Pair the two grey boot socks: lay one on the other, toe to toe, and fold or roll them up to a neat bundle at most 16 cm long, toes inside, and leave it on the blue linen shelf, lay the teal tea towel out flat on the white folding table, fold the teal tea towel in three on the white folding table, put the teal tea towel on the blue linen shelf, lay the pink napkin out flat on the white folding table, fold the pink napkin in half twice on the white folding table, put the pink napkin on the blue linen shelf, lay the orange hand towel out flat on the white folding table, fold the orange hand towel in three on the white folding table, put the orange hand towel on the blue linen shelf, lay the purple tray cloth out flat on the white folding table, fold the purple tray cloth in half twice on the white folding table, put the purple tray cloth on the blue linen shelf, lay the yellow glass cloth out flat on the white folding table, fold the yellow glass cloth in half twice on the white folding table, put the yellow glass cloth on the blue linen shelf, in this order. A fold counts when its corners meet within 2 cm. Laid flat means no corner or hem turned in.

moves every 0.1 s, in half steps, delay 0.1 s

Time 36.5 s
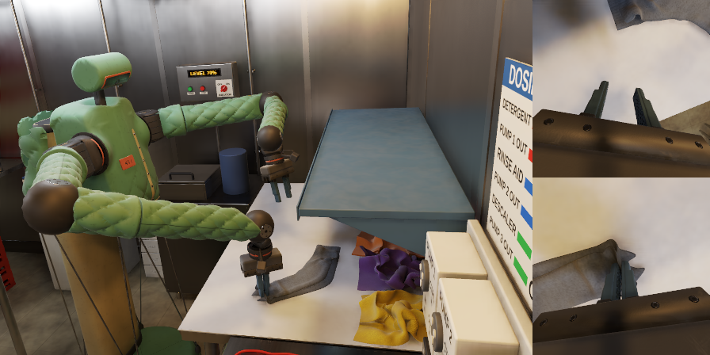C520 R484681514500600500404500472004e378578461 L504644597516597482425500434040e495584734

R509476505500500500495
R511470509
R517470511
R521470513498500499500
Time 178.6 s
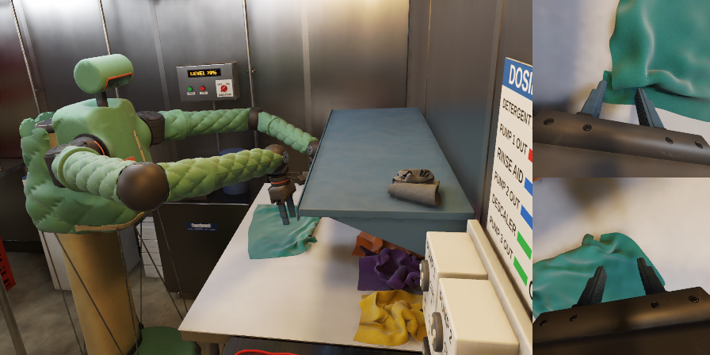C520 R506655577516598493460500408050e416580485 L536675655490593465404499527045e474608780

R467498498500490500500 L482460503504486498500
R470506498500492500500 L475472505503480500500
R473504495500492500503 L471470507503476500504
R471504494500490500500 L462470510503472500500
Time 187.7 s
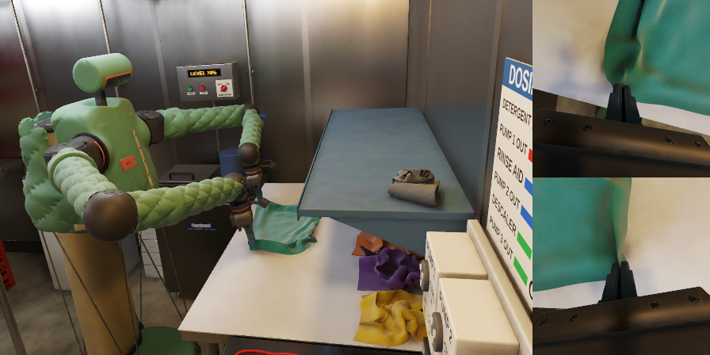C520 R475673578521598500500500400002e401591472 L482672664517599498488500401002e466606791

R511422481499514492500e487466494 L519420477499498486500e520468480
R508426478499512492500 L524422478499498486500
R509428477499508492500 L524424478498498487500
R513432479499506492500 L523428480498500487500
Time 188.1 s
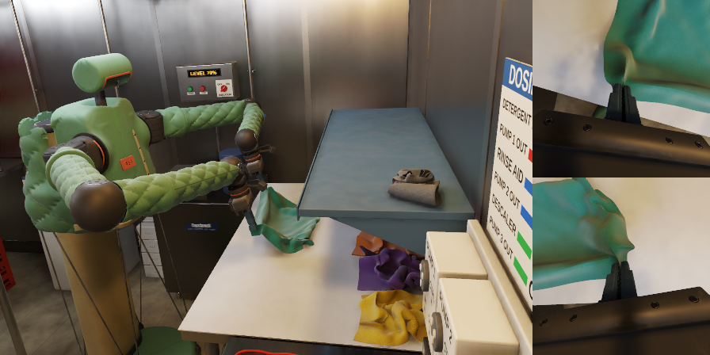C520 R478657574527596498491500400002e397584470 L487656660527596497490500401002e470599787

R515430479498506490500e487472494 L525430480499502489500
R518426476499506489500 L529430475499502489500
R521424476499506489500 L533426470498502487500
R522420477498506487500 L534422469499504486500e522468468
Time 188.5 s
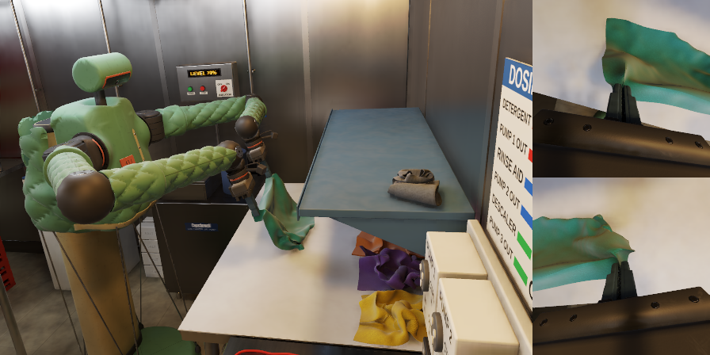C520 R482642569534594496487500401002e392577468 L493641655535594496488500401002e473594783

R522418477498506487500 L536420470499504486500
R525414474498506487500e487468500 L539418470499504486500
R522420474498504487500 L536422473498504487500e515468473
R522418474496504486500 L537418471498506487500
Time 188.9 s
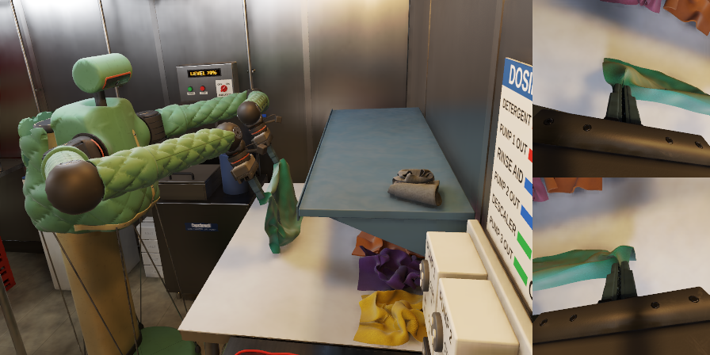C520 R488625564542591493483500401002e388571467 L502624648543590494485500401002e476586778

R521424473498504487500 L535422475498506487500
R522430474498504487500 L532426475498506490500
R521438476498504490500 L529432478498504490500
R520446480498504490500e500484503 L527442481498504490500
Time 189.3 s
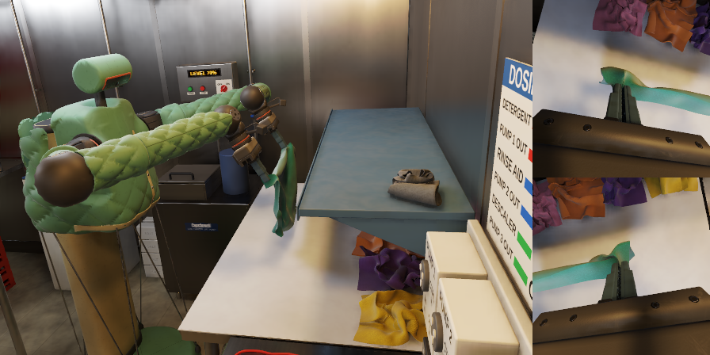C520 R493609558550586490481500402002e384566467 L509608642550586490481500402002e479579773

R514452486498502490500 L523452483499504492500
R508456491498502493500 L516458485498504493500
R504468493498502496500 L511470491
R504478495 L505480497
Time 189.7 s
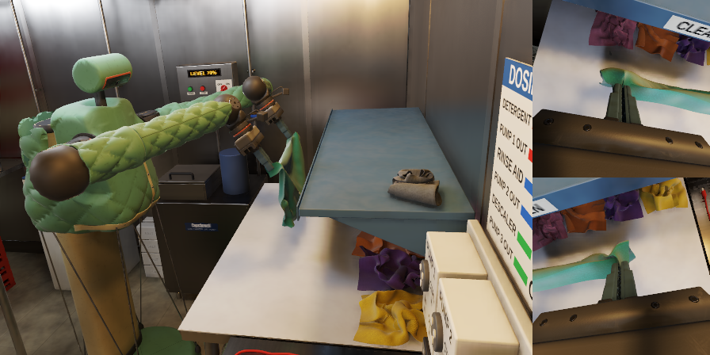C520 R496600555554583488479500402002e382562467 L514599639554583488478500402002e480575770

R501488498 L503490500500500497500
hold
hold
hold
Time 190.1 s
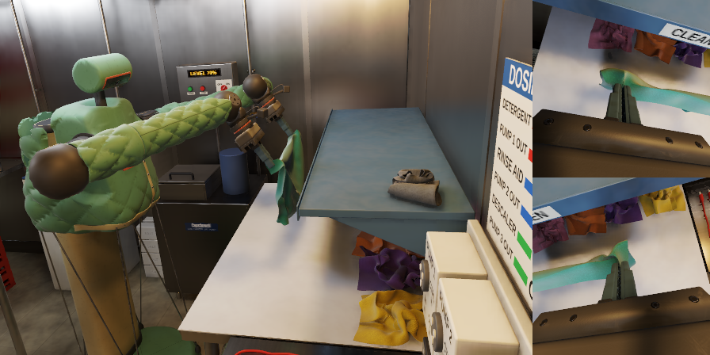C520 R497598554554583488479500402002e382561467 L515597638555583488478500402002e480574769

hold
hold
R497496503 L497498503
hold
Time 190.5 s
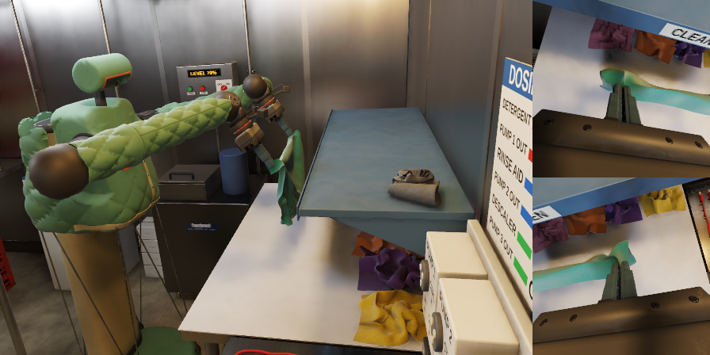C520 R497598554554583488479500402002e382561467 L515597638555583488478500402002e480574769

R497498503 L497496503
Le503498497
hold
hold
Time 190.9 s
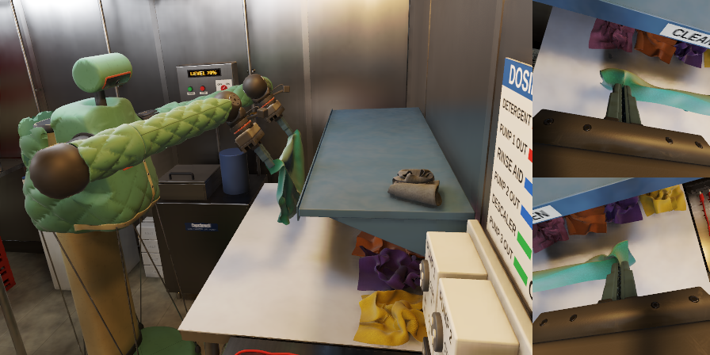C520 R497598555554583488479500402002e383561467 L515597639555583488478500402002e480574769

hold
hold
hold
hold
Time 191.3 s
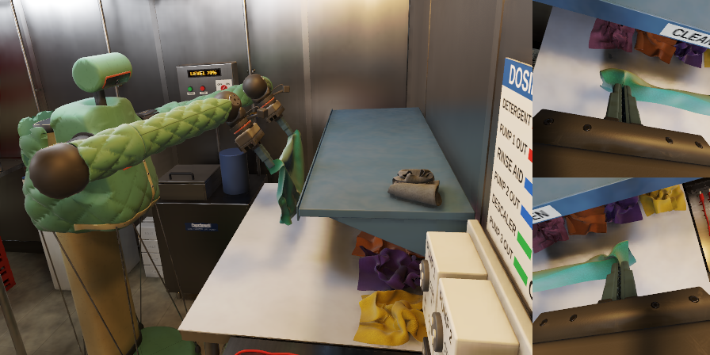C520 R497598555554583488479500402002e383561467 L515597639555583488478500402002e480574770

hold
hold
hold
hold
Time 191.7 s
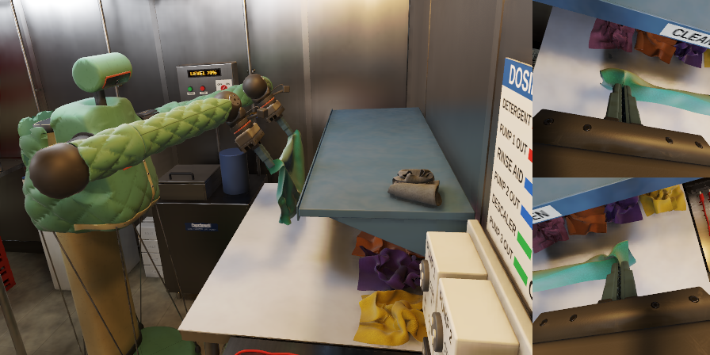C520 R497598555554583488479500402002e383561467 L515597639555583488478500402002e480574770

hold
hold
hold
hold
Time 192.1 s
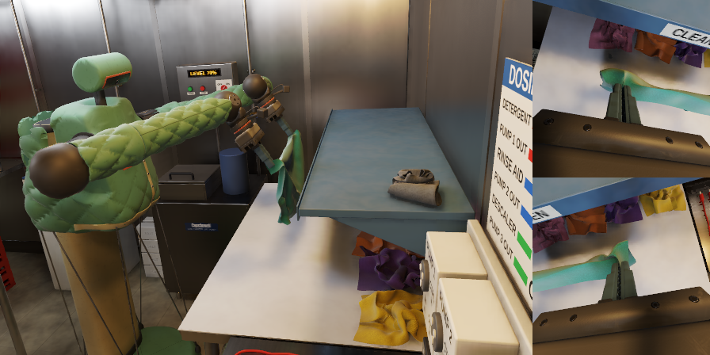C520 R497598555554583488479500402002e383561467 L515597639555583488478500402002e480574770

hold
hold
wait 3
R504500501500500497500 L506502500
R511506499500500494500 L513508498498500499500
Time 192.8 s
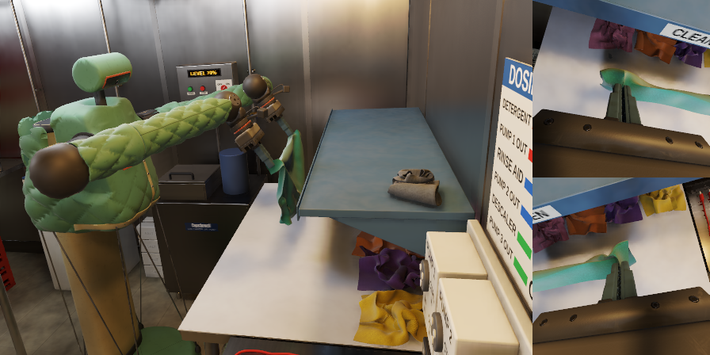C520 R497598555554583488479500402002e383561467 L515597639555583488478500402002e480574770

R522516495500502494500 L522518493497500495500
R532522493499502492500 L530524489498500490500
R539530491496500489500 L539532488498500487500
R544536488498500487500 L543540489496500489500
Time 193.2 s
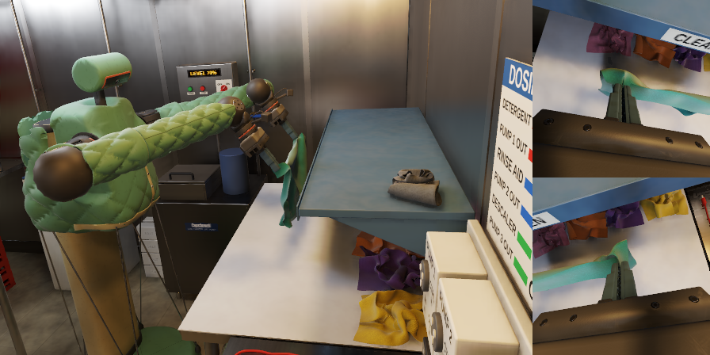C520 R502602554558581487478500402002e384564467 L520601637558580487478500402002e481576769

R546540486498500487500 L543544489496500489500e508530491
R543542487498500487500e523528507 L540546490496500489500
R536542489496500489500 L536544489498500490500
R528540489498500490500 L531542492498500490500
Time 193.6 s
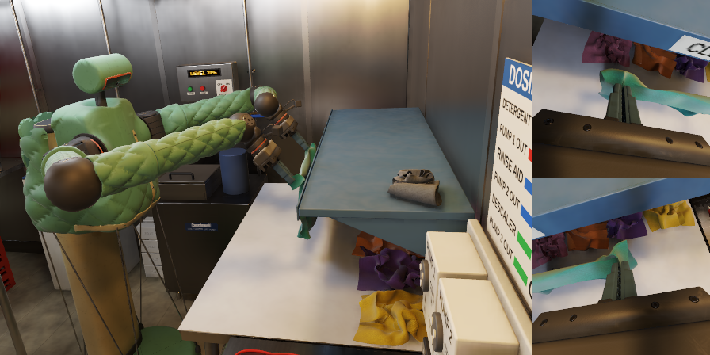C520 R512611551565575486478500402002e388569468 L530612635564575485478499402002e482582768

R516546493 L518546494
R504546498 L504544498
R490546502500502503500 L489546504500500503500
R479550506502502507500 L478550507502500507500e503522497
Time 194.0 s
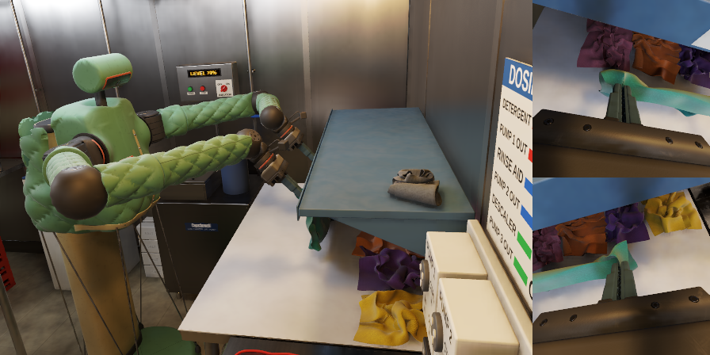C520 R517621549568572485478500402002e390574467 L535622633567572485478500402002e483588767

R471550509502500510500 L468550510502500513500
R463554513503500515500 L460554510503500515500
R456554515504500517500 L456554512503500515500
R452550517504500517500 L454554514504500517500e500518503
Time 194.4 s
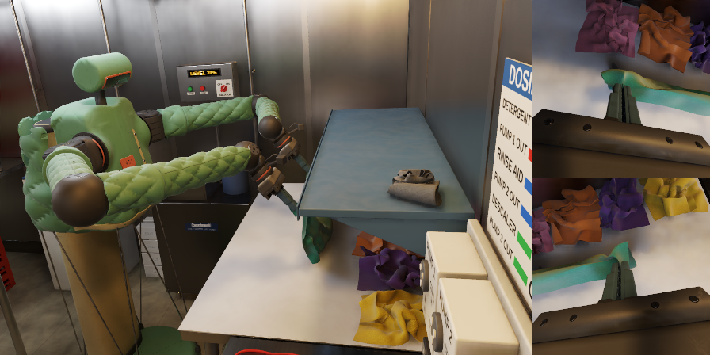C520 R511633551562577486478500402002e390578467 L529633635561578486478499402002e482592768

R452550517504500517500e506514502 L450552515504500517500
R453550518503500515500 L450548515503500515500
R449550517503500515500 L448550518503500515500
R446552514504500517500 L446550520504502517500
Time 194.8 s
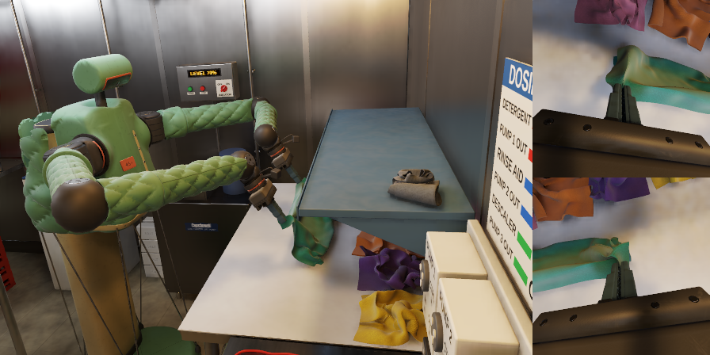C520 R501645554552584488478500402002e389581466 L519645638552585488479499402002e481596770

R441552513504500517500 L442550519504500517500
R441550513504500517500 L443548517504500517500e497520503
R442548516504500517500e504516501 L443548517504500517500
R445542516504500517500 L446540517504500517500
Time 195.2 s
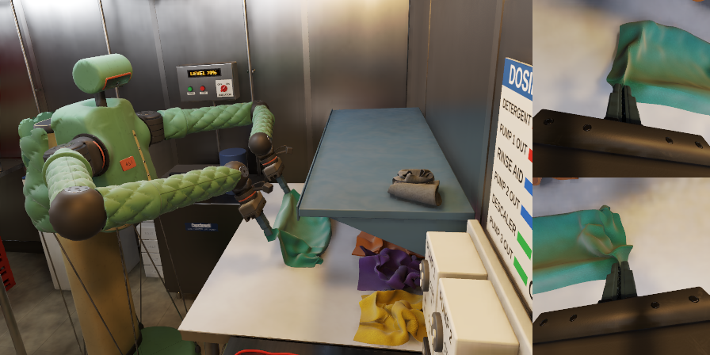C520 R489657557542590491478500402002e387586465 L507657642541591490478499402002e480600773

R446536517504502517500 L446538517504500517500
R446536520503502515500 L449536517503500515500
R448532521503500515500 L447530516503500515500
R448530518503500515500 L445526516504500514500
